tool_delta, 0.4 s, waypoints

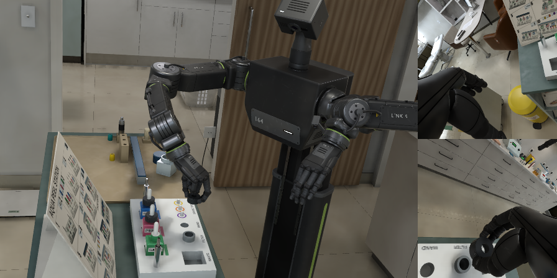R 35 675 1194, 0 100 -1, 91 0 -42, 26, tips 13 19 104, 20 58 105, 5 58 105, -9 36 47, -19 35 43. L 287 545 1040, 0 100 0, 70 0 71, 81, tips 13 10 103, 18 -89 104, 3 -90 105, -11 -90 102, -24 -88 86. Base. Camera 836, 4 39 92, 99 -11 0

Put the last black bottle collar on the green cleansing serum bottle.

R498501500500500500485t501513497i499494498m500493498r501499500l501499500 L497499501500500500500 B517555445
